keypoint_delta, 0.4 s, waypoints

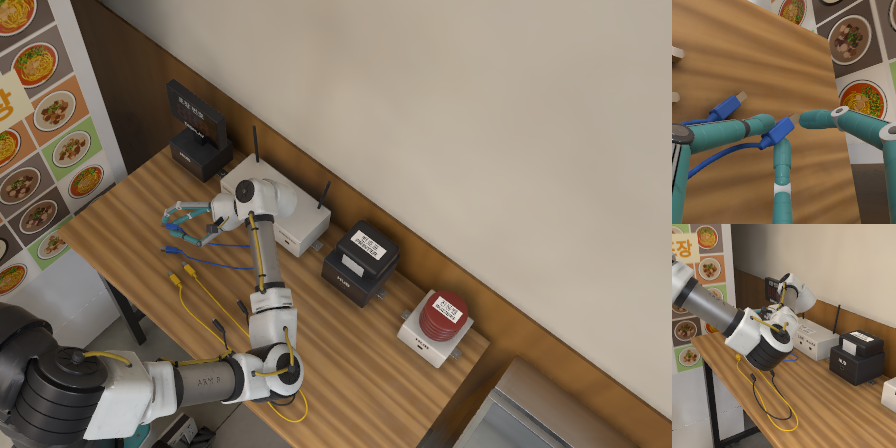R -253 1273 725, -81 59 8, -21 -41 89, 19, tips 0 -15 201, 19 11 200, -10 4 199. Base. Camera 1335, 9 86 51, 99 -10 0

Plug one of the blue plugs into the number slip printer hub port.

R570502449464435548487454524t500504499i500499499m504494498
